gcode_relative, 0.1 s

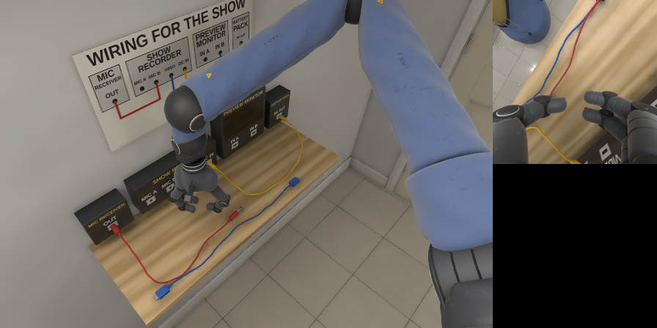R 609 -465 96, 1 -3 -100, 100 5 0, 25, tips 0 -24 159, 15 23 160, -15 23 160. Base. Camera 351 42 850, 17 -67 -72, -97 -25 0

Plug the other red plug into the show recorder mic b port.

G91 G1 X-6.4 Y-4.9 Z-6.5 A-0.1 B0.0 C-2.6 S25.0
